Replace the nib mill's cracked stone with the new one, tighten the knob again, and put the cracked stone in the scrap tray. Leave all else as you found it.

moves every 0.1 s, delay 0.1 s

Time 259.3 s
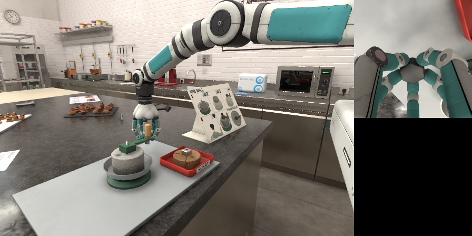C516 R468579455500600501449501414029t500477646i521493647m513518647r487518647l478493647e535479386

R501474499499488500500
R501474498499488500500
R500475499500488500500
R500476498500488500500
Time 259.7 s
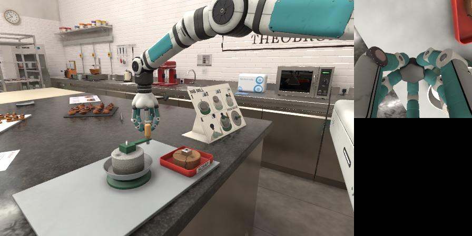C516 R467567455500600500466500406029t500477646i521493647m513518647r487518647l478493647e536473385

R500477497500488500500
R499479495500489500500
R498479491500488500500
R497479487500488499500
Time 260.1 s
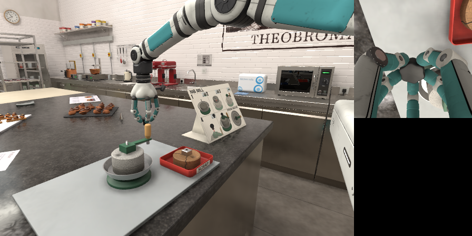C516 R466558454500600500483500401029t500477646i521493647m513518647r487518647l478493647e536467383

R496480483500488500500
R495482479500488500500
R494484477500488500500
R494488476500488500500
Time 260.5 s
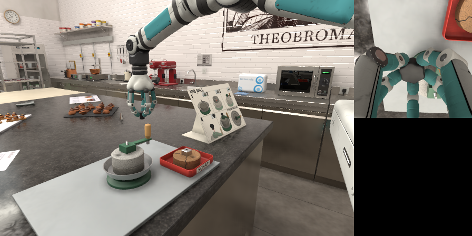C516 R464550446500600501502501400029t500477646i521493647m513518647r487518647l478493647e536458378

R495493477500488500500
R495496478500488500500
R496499477499489500500
R497500476499489500500
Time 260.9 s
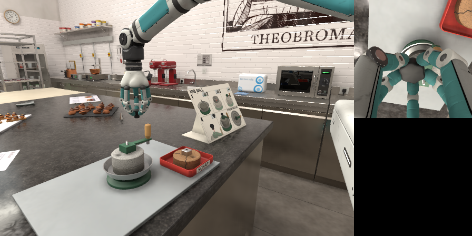C516 R461548436500600501521501402029t500477646i521493647m513518647r487518647l478493647e536453372

R497500476500488500500
R498501476500488500500
R498501475500488500500
R498502476500488500500
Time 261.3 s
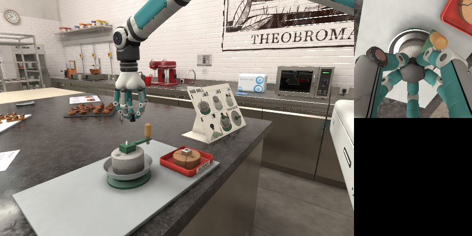C516 R459549425500600501538501408029t500477646i521493647m513518647r487518647l478493647e536448367

R498502479500489500500
R499504483499490500500
R499506486499491500500
R500507489500493500500i482505490m488485491
